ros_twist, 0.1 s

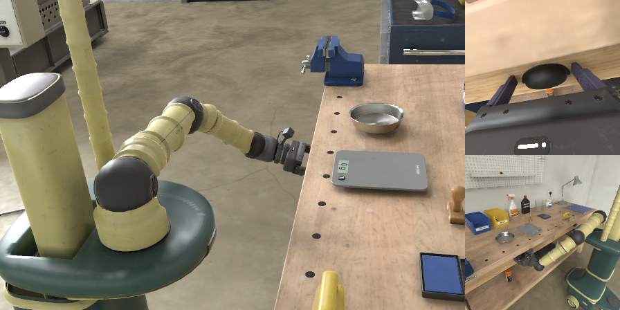R 384 601 52, 97 0 -26, 0 -100 0, 110. Camera 505 -807 894, -24 84 -49, 97 23 -8

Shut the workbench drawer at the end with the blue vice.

twist: {linear: {x: 0.012, y: 0.005, z: 0.000}, angular: {x: 0.00, y: 0.00, z: 0.00}}
gripper: {position: 0.110}
